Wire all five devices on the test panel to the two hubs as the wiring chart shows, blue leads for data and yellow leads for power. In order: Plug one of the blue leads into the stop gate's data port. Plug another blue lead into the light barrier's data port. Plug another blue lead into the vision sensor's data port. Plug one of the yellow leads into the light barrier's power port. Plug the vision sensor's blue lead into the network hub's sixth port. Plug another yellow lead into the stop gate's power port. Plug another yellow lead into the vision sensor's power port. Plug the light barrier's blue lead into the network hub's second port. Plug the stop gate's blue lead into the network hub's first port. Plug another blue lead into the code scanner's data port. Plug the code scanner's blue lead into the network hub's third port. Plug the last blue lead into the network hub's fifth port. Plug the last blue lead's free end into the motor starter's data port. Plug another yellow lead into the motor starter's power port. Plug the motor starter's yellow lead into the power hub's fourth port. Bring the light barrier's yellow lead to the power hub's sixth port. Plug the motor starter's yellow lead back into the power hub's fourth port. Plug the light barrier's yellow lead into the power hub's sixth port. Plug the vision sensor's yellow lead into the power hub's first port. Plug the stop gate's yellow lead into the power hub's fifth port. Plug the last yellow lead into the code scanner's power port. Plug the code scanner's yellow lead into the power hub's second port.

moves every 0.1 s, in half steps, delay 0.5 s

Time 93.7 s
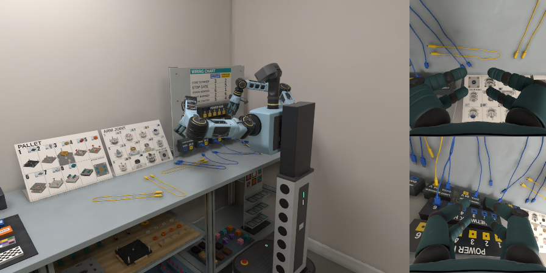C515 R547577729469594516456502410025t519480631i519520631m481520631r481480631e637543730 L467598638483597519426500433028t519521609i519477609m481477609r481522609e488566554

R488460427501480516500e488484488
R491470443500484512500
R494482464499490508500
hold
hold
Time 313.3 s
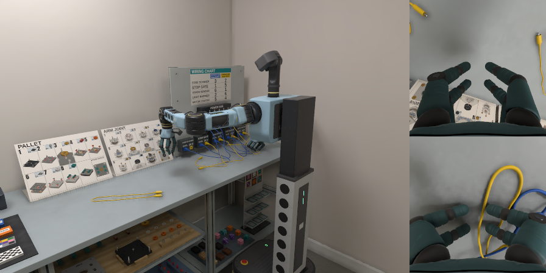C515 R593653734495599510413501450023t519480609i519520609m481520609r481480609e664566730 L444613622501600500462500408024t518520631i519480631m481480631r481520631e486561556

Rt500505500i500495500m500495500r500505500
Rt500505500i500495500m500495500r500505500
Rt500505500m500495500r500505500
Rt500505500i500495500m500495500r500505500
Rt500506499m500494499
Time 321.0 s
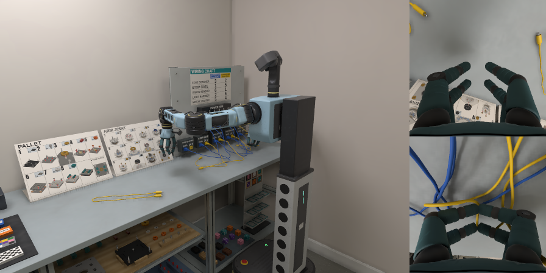C515 R589647741507600493565500576000t519495610i519507610m481507610r481492610e660588725 L444613622501600500462500408024t518520631i519480631m481480631r481520631e486561556

R511500502500540502500
R511500502500538500500
R512500502500538502500
R512500502498540502500
R512500500498540502500
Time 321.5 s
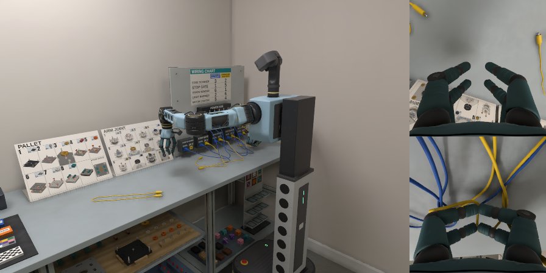C515 R590646742505600492586500551000t519495610i519507609m481507610r481492610e662588724 L444613622501600500462500408024t518520631i519480631m481480631r481520631e486561556

R512500500498542502500
R514502500499542504500
R516502499499542504500
R516502499499542506500
R514502500499540506500e518504487
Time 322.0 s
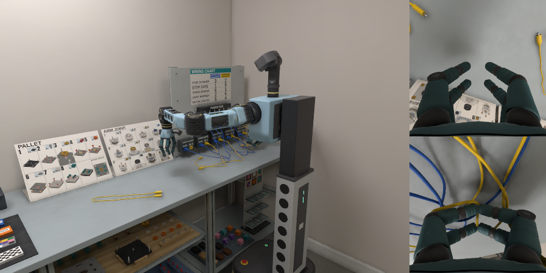C515 R591646743504600491596499529000t519495610i519507609m481507610r481492610e663587724 L443614622501600500462500408024t518520631i519480631m481480631r481520631e486561556

R512504498499540508500e512548464
R516506497500542510500e500598433
R520508499500544510500e488622411
R526508498500546510500e476620401
R528510498499546508500e466604402
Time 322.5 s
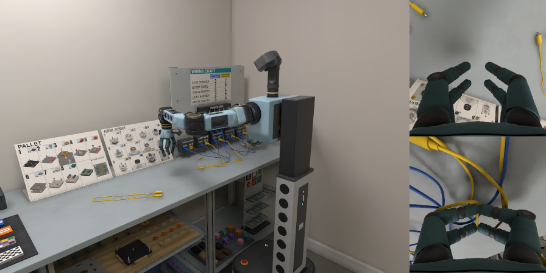C515 R593645743503600492600497501000t519495610i519507609m481507610r481492610e664586723 L443614621501600500462500408024t518520631i519480631m481480631r481520631e486561556

R528510496500548510500e460590403
R523508494500544512500e458574414
R511504494501534506500e460550438
R504506497500520502500e474530464
hold
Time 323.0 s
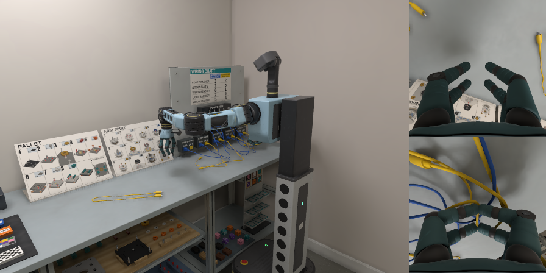C515 R593644743502600492597496475000t519495609i519507609m481507610r481492610e661603713 L443614622501600500462500408024t518520631i519480631m481480631r481520631e486561556

hold
hold
hold
hold
hold
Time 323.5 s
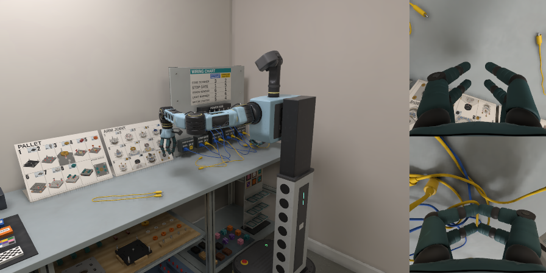C515 R598646742495600492588500452000t519495609i519507609m481507610r481492610e654617698 L444613622501600500462500408024t518520631i519480631m481480631r481520631e486561557

hold
hold
hold
R504500499500504502500
hold
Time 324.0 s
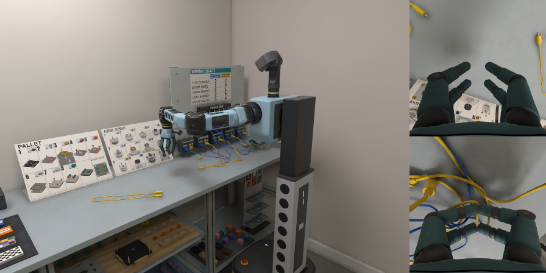C515 R598646742495600492587501451000t519495609i519507609m481507610r481492610e653618697 L444613622501600500462500408024t518520631i519480631m481480631r481520631e486561556

hold
hold
R502500500500494500500
R500498500500488500500t500503496i500494494m500493493r500508492
R500496500500484500500t500493499i500504498m500504498r500497497
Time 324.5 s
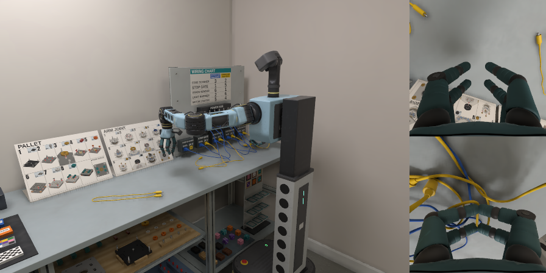C515 R598646742495600492587501451000t519495609i519507609m481507610r481492610e653618697 L444613622501600500462500408024t518520631i519480631m481480631r481520631e486561556

R500494500500484500500t500487500i500511500m500511500r500490499
R502496500500488500500t500487500i500513501m500512500r500489499
Rt500489500m500512500r500491500
Rt500495500i500504501m500505500r500496500
Rt500499500i500501500m500501500r500499500
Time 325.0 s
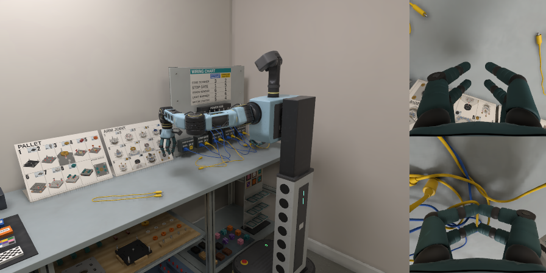C515 R597646742495600492589501453000t519495609i519507609m481507609r481491610e653618697 L444613622501600500462500408024t518520631i519480631m481480631r481520631e486561556

Rt500501500
hold
Rt500501500
hold
hold
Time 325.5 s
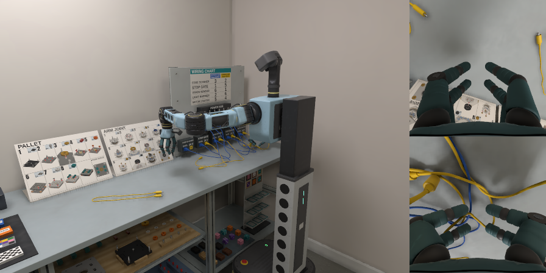C515 R597645742495600492591501459024t519479609i519519609m481520609r481481609e653617698 L444613622501600500462500408024t518520631i519480631m481480631r481520631e486561556

R502498500
L502496500
R502496500
L502494500
R502496500e498494498 Le498494502
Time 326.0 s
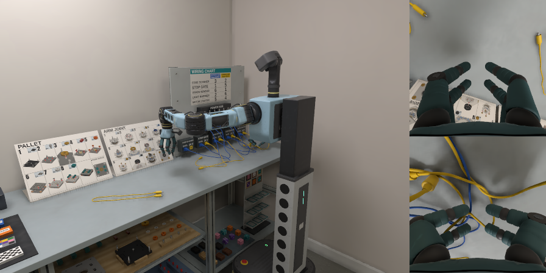C515 R597645742495600492591501459022t519481609i519519609m481519609r481481609e653617698 L444613622501600500462500408024t518520631i519480631m481480631r481520631e486561556

R502494500e498492498 L502494500
R502494500e498492498 L504494499
R502494500e500494500 L504494499
R502494500e500494500 L502492500
R502492500e500492502 L502490500
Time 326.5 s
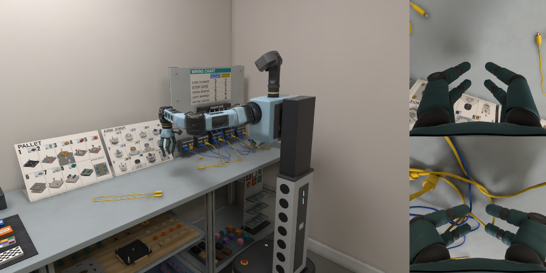C515 R597645742495600492591501459022t519481609i519519609m481519609r481481609e653617698 L444613622501600500462500408024t518520631i519480631m481480631r481520631e486561556

R502492500e500492500 L502490500
R502490498e500492500 L502490498
R502490498e498492500 L502490498
R502490498e498490500 L502488498
R502490500e498490500 L502488500
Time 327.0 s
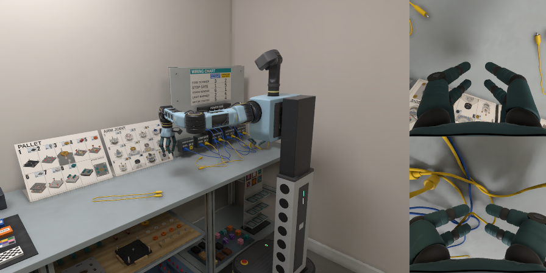C515 R597644742495600492591501459022t519481609i519519609m481519609r481481609e653616698 L444612622501600500462500408024t518520631i519480631m481480631r481520631e486559556

R502488500e500488502 L502488500
R502488500e500488502 L504488499
R502488500e500488502 L504486499
R502488500e498488500 L504486499
R502488500e498488500 L502486500
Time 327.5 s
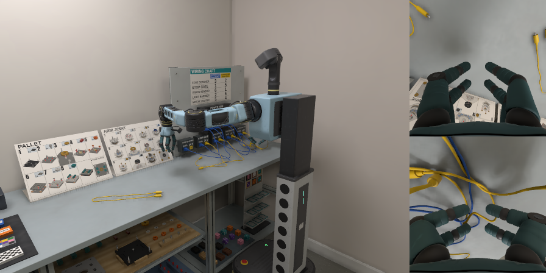C515 R597642742495600492591501459022t519481609i519519609m481519609r481481609e653614698 L444610622501600500462500408024t518520631i519480631m481480631r481520631e486558556

R502486500e498488500 L502486500
R502486500e500488500 L502486500
R502486500e500486500 L502486500
R502486500e500486500 L502484500
R502486500e500486500 L502484500
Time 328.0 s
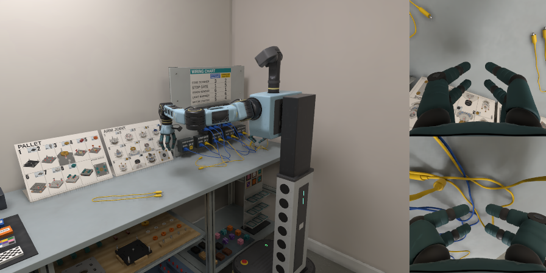C515 R597640742495600492591501459022t519481609i519519609m481519609r481481609e653611698 L444607622501600500462500408024t518520631i519480631m481480631r481520631e486555556

R502486500e500486500 L502484500
R502484500e500486500 L502484500
R502484500e500486500 L504484497
R504484499e500486500 L504486497
R502486498e500486500 L504486497
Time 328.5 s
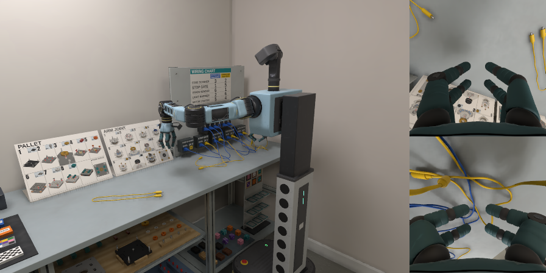C515 R597637742495600492591501459022t519481609i519519609m481519609r481481609e653609698 L444605622501600500462500408024t518520631i519480631m481480631r481520631e486552556

R502486498e500486500 L502484500
R502486500e500486502 L502484500
R502486500e500488502 L502484500
R502486500e498488500 L502484500
R502484500e498488500 L502484500
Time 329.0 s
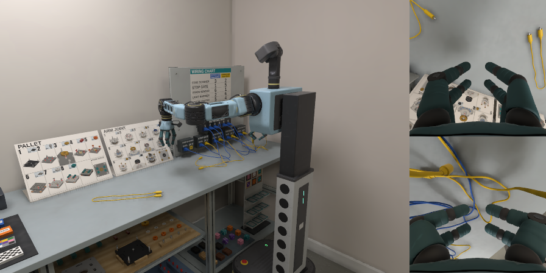C515 R597634742495600492591501459022t519481609i519519609m481519609r481481609e653606698 L444602622501600500462500408024t518520631i519480631m481480631r481520631e486549556

R502484500e498486500 L502484500
R502486500e500486500 L504486499
R502488500e500486500 L504486499
R504488499e500488500 L504488499
R504488499e500488500 L502486498
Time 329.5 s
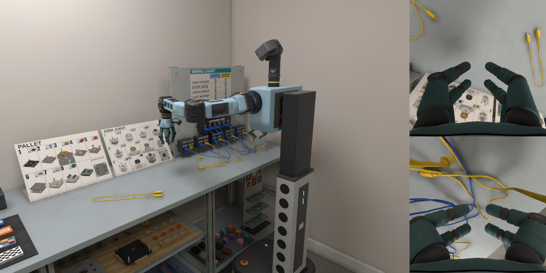C515 R597631742495600492591501459022t519481609i519519609m481519609r481481609e653603698 L444599622501600500462500408024t518520631i519480631m481480631r481520631e486547556

R502486500e500490502 L502486498
R502488498e498488502 L502486498
R502488498e498490502 L502488500
R502488500e500490500 L502488500
R502490500e498490500 L502490500
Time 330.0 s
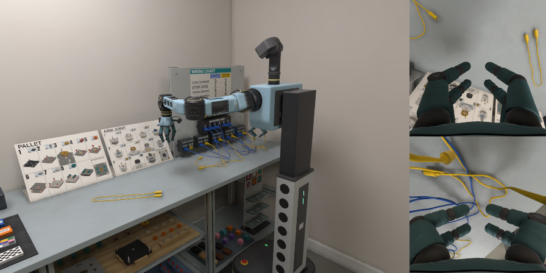C515 R597628742495600492591501459022t519481609i519519609m481519609r481481609e653600698 L444596622501600500462500408024t518520631i519480631m481480631r481520631e486544556

R502490500e498490500 L504490499
R502492500e500492500 L504490499
R502492500e500492500 L504490499
R502492500e500492502 L502490500
R502492500 L502492500
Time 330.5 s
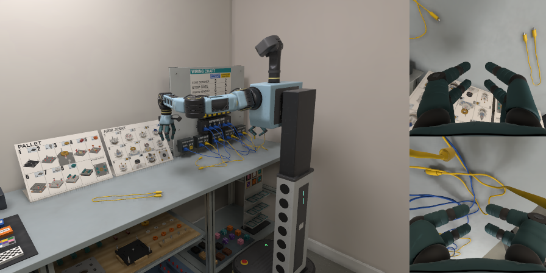C515 R597626742495600492591501459022t519481609i519519609m481519609r481481609e653598698 L444594622501600500462500408024t518520631i519480631m481480631r481520631e486542556

R502492500 L502492500
hold
R504494499 L502494500
Re500494498 Le498494502
R502496498 L502494498
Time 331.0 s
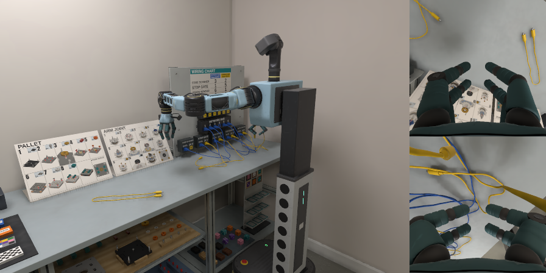C515 R597624742495600492591501459022t519481609i519519609m481519609r481481609e653596698 L444592622501600500462500408024t518520631i519480631m481480631r481520631e486540556

R502496498
hold
L504498499
hold
hold
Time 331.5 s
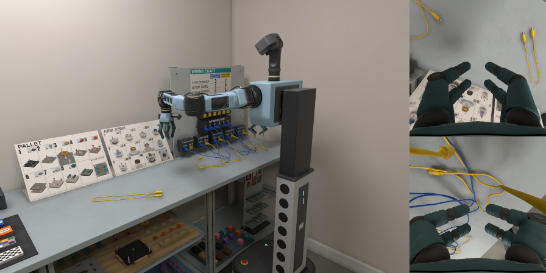C515 R597623742495600492591501459022t519481609i519519609m481519609r481481609e653595698 L444591622501600500462500408024t518520631i519480631m481480631r481520631e486539557

hold
R512500498493504505500
R519500495485508510500e511500490
R527502492480510515500e516500485
R531504489477510518500e518502483
R533504489475510520500e515504481
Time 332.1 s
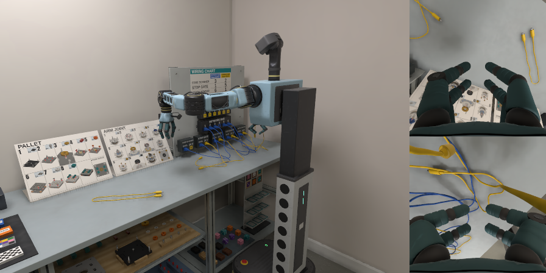C515 R597623742495600492591501459022t519481609i519519609m481519609r481481609e653595698 L444591622501600500462500408024t518520631i519480631m481480631r481520631e486538556

R533504489475512520500e515502481
R529504489475512520500e520498485
R529506489475512520500e529492489
R526506488475510522500e535488492
R526506486475510522500e537486492
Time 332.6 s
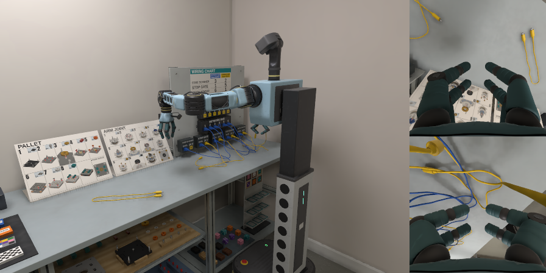C515 R601624741486597481589504454022t519481609i519519609m481519609r481481609e655595696 L444591622501600500462500408024t518520631i519480631m481480631r481520631e486538556

R524508484475510522500e537484492
R522510484475510522500e535484492
R522514482475508522500e533484491
R521516480477508522500e531484489
R523518476477508522500e532484487
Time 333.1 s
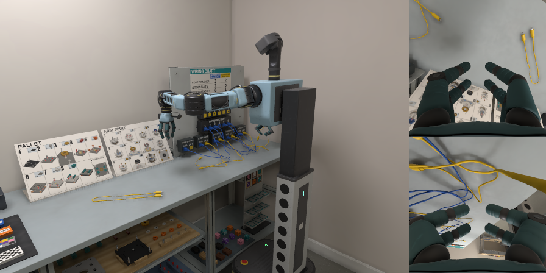C515 R606625738469589466584508446022t519481609i519519609m481519609r481481609e660594692 L444591622501600500462500408024t518520631i519480631m481480631r481520631e486538556

R526518472477508522500e532484485
R528520469475508524500e532484485
R531520467475506524500e532484483
R534522462475504524500e530482483
R536522458477504524500e530482483
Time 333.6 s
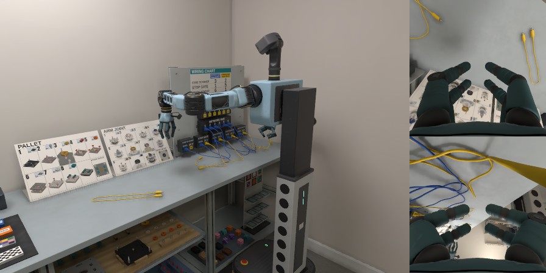C515 R610628734453575453578511439022t519481609i519519609m481519609r481481609e668591690 L444591622501600500462500408024t518520631i519480631m481480631r481520631e486538556

R536520456479504522500e528480485
R530518461483502519500e526482488
R522510472488502514500e517486495
Re508494499
hold
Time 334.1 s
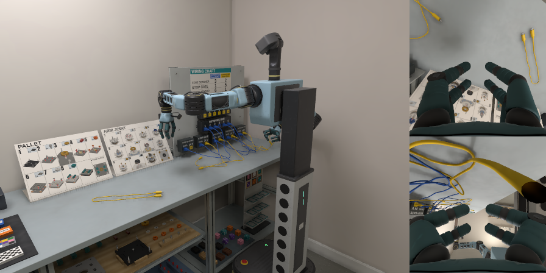C515 R616632727439557444573513433022t519481609i519519609m481519609r481481609e675588686 L444591622501600500462500408024t518520631i519480631m481480631r481520631e486538556

hold
hold
hold
hold
hold
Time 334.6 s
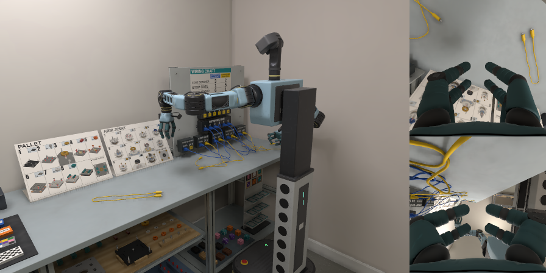C515 R620635721433544441571514431022t519481609i519519609m481519609r481481609e679585684 L444591622501600500462500408024t518520631i519480631m481480631r481520631e486538557

R499480496502498498500e515486504
R495460493e527470506
R489434492505496495500
R485420492509492493500
R481414495514488488500e529462516
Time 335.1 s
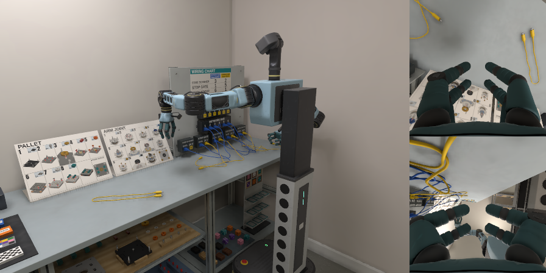C515 R620635721433544440571514431022t519481609i519519609m481519609r481481609e679585684 L444591622501600500462500408024t518520631i519480631m481480631r481520631e486538557

R477418498518484485500e529450532
R476432500518484485500e522452539
R478448501515486490500e512462537
R486468500509492494500
hold
